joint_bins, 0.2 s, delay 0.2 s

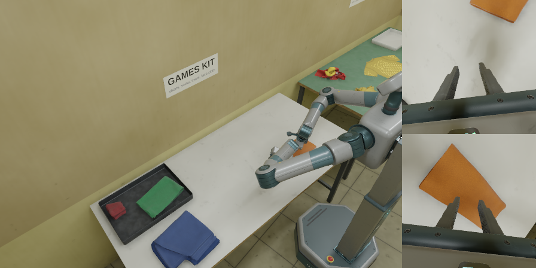R joints 72 -3 -105 104 57 -101 78, 465 76 92, 30 -23 -92, 48 -80 36, 46. L joints 60 67 -95 140 33 -78 24, 450 332 115, 39 7 -92, -76 -54 -37, 50. Torso joints 821. Base. Camera -327 1373 1625, 60 -40 -70, -60 -80 -6

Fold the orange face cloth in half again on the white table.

125 124 136 113 134 131 132 91 131 134 132 122 145 132 128 99 128 128 128 128
